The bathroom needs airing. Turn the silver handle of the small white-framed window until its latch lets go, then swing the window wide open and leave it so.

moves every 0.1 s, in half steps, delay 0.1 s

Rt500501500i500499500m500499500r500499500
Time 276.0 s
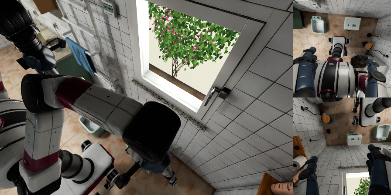C554 R499610271500600500425500566126t500425645i523574647m500574647r477574647e431572307 L413596339500600500575500434126t500576645i523426647m500426647r477426647e344563369

R510506511505500497500t500509500i500491500m500491500r500491500 L495500503
R524514527511500490500t500512500i500488500m500488500r500488500 L486502507
R542524545518500484500t500511499i500489499m500489499r500489499 L474500514
R559530560524500479500t500508499i500490499m500490499r500490499 L467498519
R567536570527498476500t500507500i500489500m500489500r500489500 L462498520
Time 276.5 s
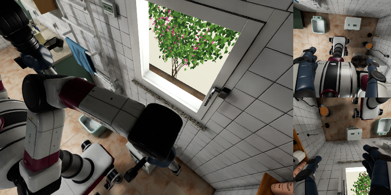C554 R505613278508599510425500566107t500436645i523561647m500561647r477561647e431572307 L409596341500600500575500434126t500576645i523426647m500426647r477426647e341563371

R569536571529498474500t500506500i500488500m500488500r500488500 L462500520
R567536570531500473500t500507500i500488500m500488500r500488500 L462500520
R567534572531500473500t500507500i500488500m500488500r500488500 L462498520
R569534573529500472500t500508499i500488500m500488500r500488500 L462500520
R571536573529500472500t500509499i500495500m500495500r500495500 L462500520
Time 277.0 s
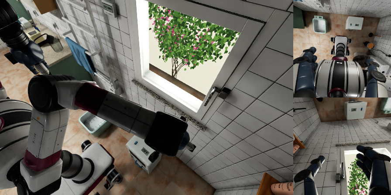C554 R523622297528590534424499565081t500445645i523544647m500544647r477544647e434575309 L399596346500600500575500434126t500576645i523426647m500426647r477426647e332563377

R571538573531500473500t500510500i500495500m500495500r500495500 L462500520
R571540573531498473500t500511500i500497500m500497500r500497500 L462502521
R569540571529500472500t500511500 L462502521
R569540573529500472500t500503500i500497500m500497500r500497500 L462500521
R568540574531500473500t500514498i500491499m500491499r500491499 L462498520
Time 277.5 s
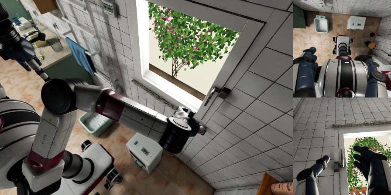C554 R542632316546569555424500565061t500459645i523537647m500537647r477537647e440579310 L389596351501600500575500434126t500576645i523426647m500426647r477426647e322564382

R570540575531500473500t500504500i500498500m500498500r500498500 L462498520
R572538575529500472500t500515498i500494499m500494499r500494499 L462500520
R572538575529500472500t500498500i500504500m500504500r500504500 L462500521
R564536567527500476500 L464500520
R553530554524500479500t500494501 L474498514
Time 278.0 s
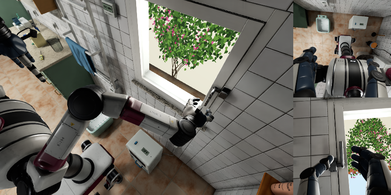C554 R560641336558541570423500564047t500468644i523533646m500533646r477533646e452588310 L379596356501600500575500434126t500576645i523426647m500426647r477426647e313566387

R533520535516500485500 L484498506
R515508514
hold
hold
hold
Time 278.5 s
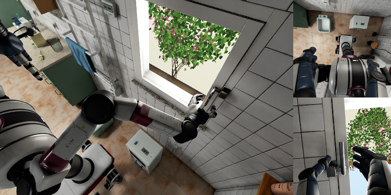C554 R566644343561530573423500564055t500463645i523536646m500536646r477536646e458596311 L376596358500600500575500434126t500576645i523426647m500426647r477426647e309567388

R513504514t500505500i500495500m500495500r500495500
R525506525t500512500i500488500m500488500r500488500
R526508527t500512500
R519506521t500512500i500489500m500489500r500489500
R510504511t500512499i500489500m500489500r500489500
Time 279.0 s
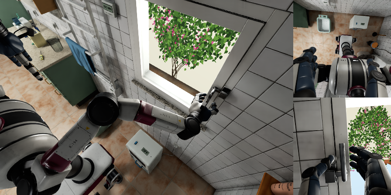C554 R570645347561530573423500564036t500472645i523526646m500526646r477526646e460599311 L376596358500600500575500434126t500576645i523426647m500426647r477426647e309567388

Rt500512500i500489501m500489501r500489501
R500500500
R500500500502500500500t500508498i500497499m500497499r500497499
R497500503505500505500t500503500i500496500m500496500r500496500
R495500505512502511500t500506498i500495499m500495499r500495499
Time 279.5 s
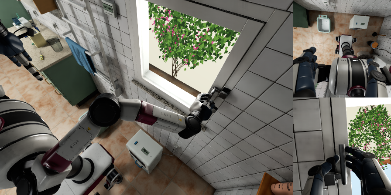C554 R571646348561529574423499564011t500486644i523515647m500514646r477514646e461600310 L376596358500600500575500434126t500576645i523426647m500426647r477426647e309567388

R489498510520502517500t500516493i500490497m500490497r500490497e503496495
R485498513527500523500t500525486i500485494m500485494r500485494e504494491
R482496516528500528500t500522488i500489495m500489495r500489495 L500500502
R478492515528500528500t500516492i500491496m500495498r500495498
R474490514530500528500t500508497i500494498m500498500r500503502 L494500501
